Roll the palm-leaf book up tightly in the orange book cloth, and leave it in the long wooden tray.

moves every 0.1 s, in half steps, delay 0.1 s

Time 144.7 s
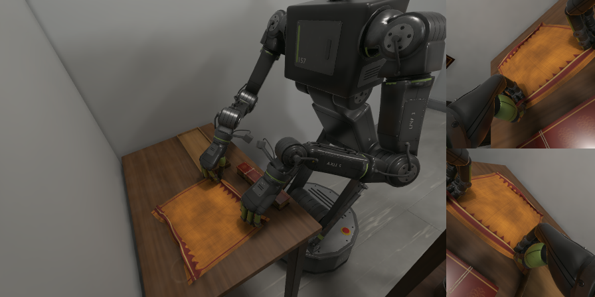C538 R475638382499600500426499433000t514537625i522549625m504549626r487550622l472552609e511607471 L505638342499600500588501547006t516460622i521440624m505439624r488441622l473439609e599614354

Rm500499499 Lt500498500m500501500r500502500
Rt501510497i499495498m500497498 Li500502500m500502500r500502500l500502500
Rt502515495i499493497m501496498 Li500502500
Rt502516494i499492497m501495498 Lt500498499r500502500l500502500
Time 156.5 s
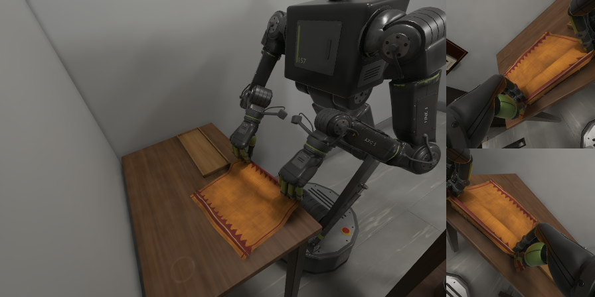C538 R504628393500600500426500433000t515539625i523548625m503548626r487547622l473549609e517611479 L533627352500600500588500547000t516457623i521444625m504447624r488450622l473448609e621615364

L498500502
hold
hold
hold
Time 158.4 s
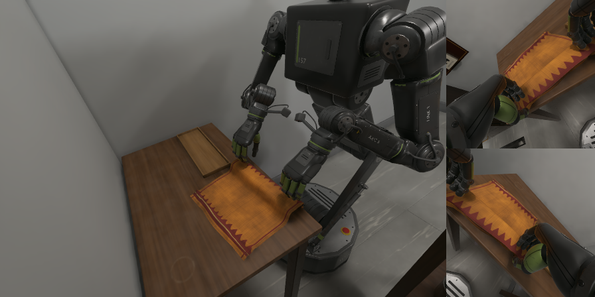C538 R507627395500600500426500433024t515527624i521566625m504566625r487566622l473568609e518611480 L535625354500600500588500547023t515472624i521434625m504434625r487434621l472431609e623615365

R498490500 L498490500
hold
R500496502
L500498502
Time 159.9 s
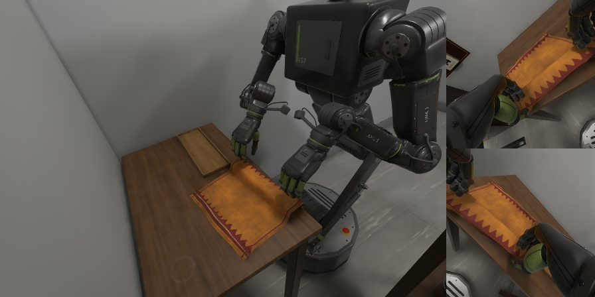C538 R506625395500600500425500433024t515527624i521566625m504566625r487566622l473568609e517611479 L535623354500600500588500547023t515472624i521434625m504434625r487434621l472431609e621615365

R500496498496502497500t500465500i500534501m500529502r500528501l499527496 L495498503504498503500t500534500i500467500m500466500r501469501l498474497
R499496496493502495500t500471499i500526500m500529500r501523500l500520494 L493496505507498505500t501527499i500473499m500471500r501476501l500479495
R499496494491504492500m500521499r500516499l500515493 L491496506509498506500t500520498m500478500r500483499l501488495
R497498493489506492500i500506498r500511499 L489498506511496506500i500492498r500489499l501491495
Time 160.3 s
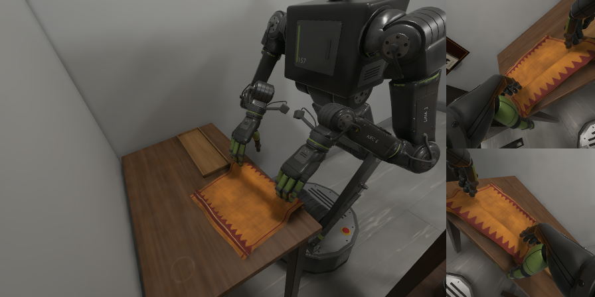C538 R506624394502600497425500434089t515494625i521600626m504595627r487595623l472594607e517611479 L534623354498600503588500548086t515503625i521402626m503403626r488404623l471404607e621615365

R498498489487506491500m500504499r500507499l499507497 L487498506513496507500
R500498490488506489500l500502499 L484496507515496507500m501499499
R500498488488506489500 L482498511513496509500
R499498485489508492500 L482500511513494509500
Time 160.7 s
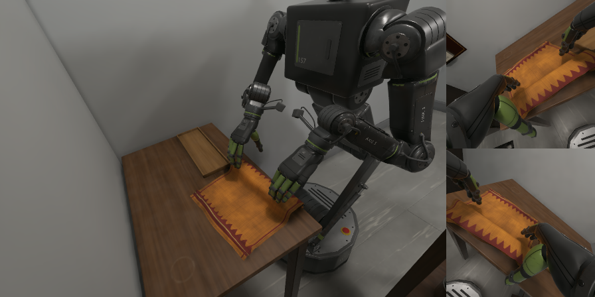C538 R506624391509599489422500437096t515488623i521606624m504606625r488606622l472604603e519612480 L530623356493599513587500550096t515512623i521394624m504394626r488393622l473398604e619616367

R501498486489508492500 L484500511513494507500
R501500486489508492500 L484498511511496508500
R500502488489508494500 L481500513509496508500
R500502490489506494500 L482504511509496506500e496502501
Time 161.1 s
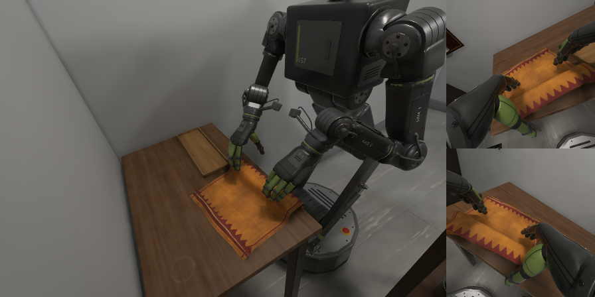C538 R506624387515597480419501442096t515488623i521606624m504606625r488607621l472604602e522613479 L526623358486597521585500553096t515512623i521394624m504393625r488393622l473398604e617617371

R496508491493504496500 L485508505505496503500e501498486
R493516493 L490514498
R495520495 L493518496e509496494
R496520497 L496522497
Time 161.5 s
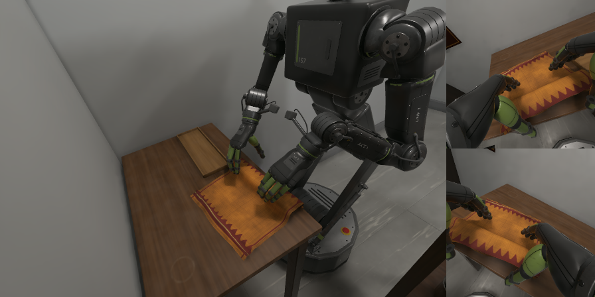C538 R505626385517595474417500445096t515488623i521606624m504606625r488607621l472604602e524614480 L522625359483595525583500555096t515512623i521394624m504393625r488393622l473398604e617617370

R498520500 L500522500
R500520502 L500520500
R502520502 L500518502
R502518502 L502518502
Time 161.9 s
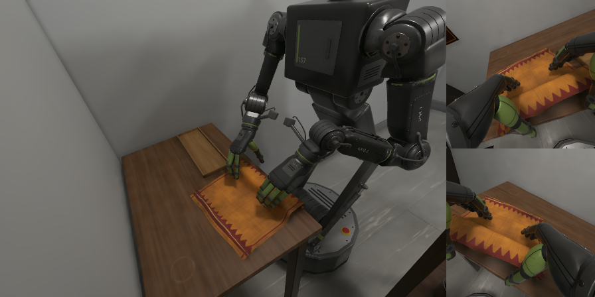C538 R505631384517595474417500445096t515488623i521606624m504606625r488607621l472604602e525614481 L522630359483595525583500555096t515512623i521394624m504393625r488393622l473398604e619616370

R500514502 L502516502
R500512502 L502512500
R500508502 L502508500
R500506502 L502506500
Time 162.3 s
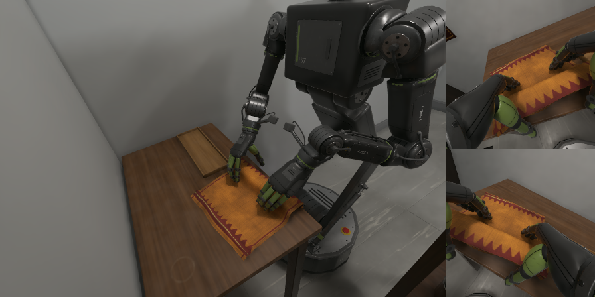C538 R505635384517595474417500445096t515488623i521606624m504606625r488607621l472604602e527614483 L522634359483595525583500555096t515512623i521394624m504393625r488393622l473398604e621616371

hold
hold
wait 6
R500500500
hold
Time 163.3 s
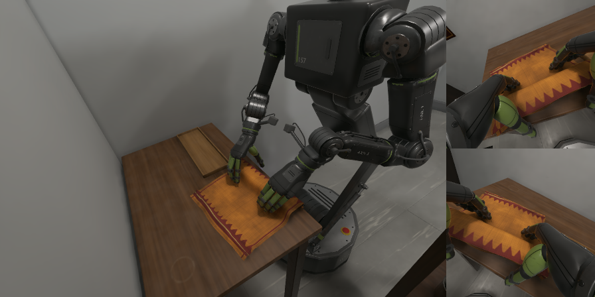C538 R505636384517595474417500445096t515488623i521606624m504606625r488607621l472604602e527614483 L522635359483595525583500555096t515512623i521394624m504393625r488393622l473398604e621616371

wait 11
L500500502
R502500500 L500502502
R502502500 L500502502
hold
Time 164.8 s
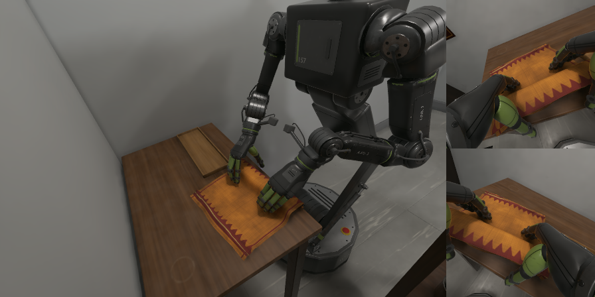C538 R505636384517595474417500445096t515488623i521606624m504606625r488607621l472604602e527614483 L522636359483595525583500555096t515512623i521394624m504393625r488393622l473398604e621616371

R502502500 L500500502
L500502502
R500502500
L498500500
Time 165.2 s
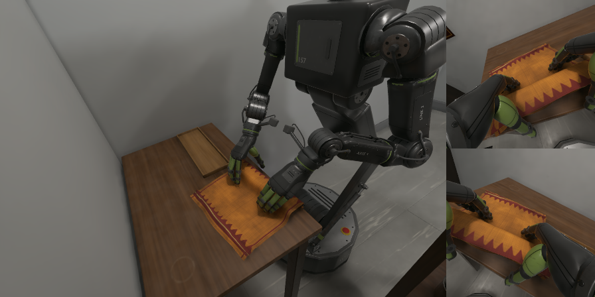C538 R505637384517595474417500445096t515488623i521606624m504606625r488607621l472604602e527615483 L522636359483595525583500555096t515512623i521394624m504393625r488393622l473398604e621616372

R498500500 L494500499
R496502497 L493502496
R495502497 L491502496r499500500
R493502496 L489502494
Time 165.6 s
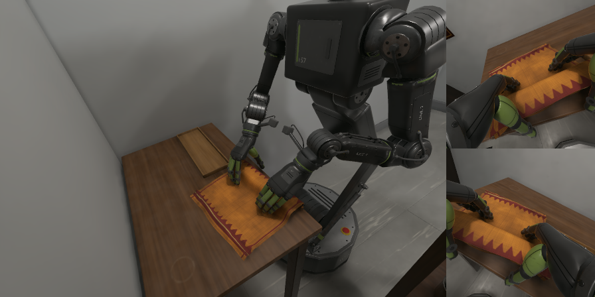C538 R505637383517595474417500445096t515488623i521606624m504606625r488607621l472604602e527614483 L521636359483595525583500555096t515512623i521394624m504393625r488393622l473398604e620616371

R491502494 L489502494502500500500
R491502494r499501500 L489502492
R493502496 L487502491
R493502496 L489502494r499499499
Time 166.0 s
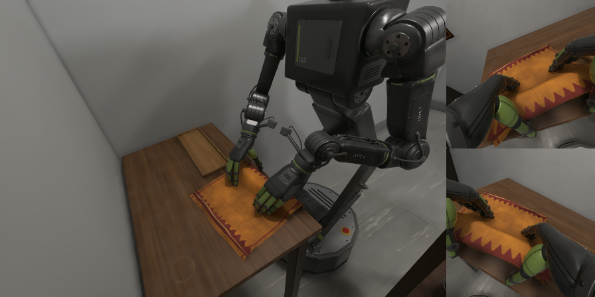C538 R503637382516595474417499445096t515488623i521606624m504606625r488607621l472604602e526614482 L519636357482595525583501555096t515512623i521394624m504393625r488394622l473398603e618616370

R493502496 L491502494
R495500497r499500500 L493502496
L495500497
R498502500r498500501 Lr499499500
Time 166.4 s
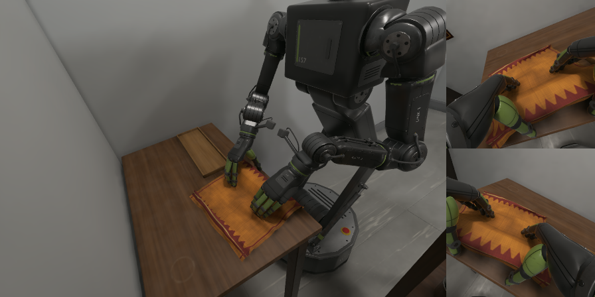C538 R502637382516595474417499445096t515488623i521606624m504606625r488607621l472604602e526614481 L517637356483595525583501556096t515512623i521394624m504393625r488393621l473398603e616617369

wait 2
Lr499499501
hold
Rr499500499
Lr499500500
hold
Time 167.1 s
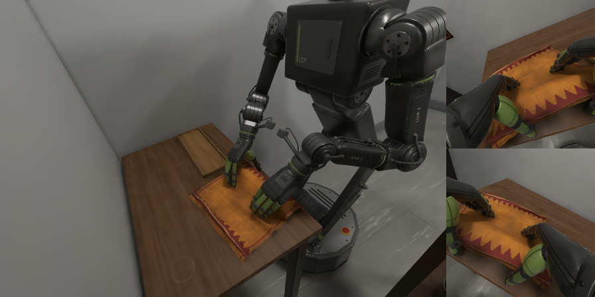C538 R502637381516595474417499445096t515488623i521606624m504606625r487607622l472604602e526614481 L516636356483595525583500556096t515513623i521394624m504393625r488392622l473398603e616617369

Lr499500500
hold
Lr499501500
hold
hold
hold
Rr499500501
hold
hold
hold
Lr499502500
hold
hold
Lr499502501
Rr498501499
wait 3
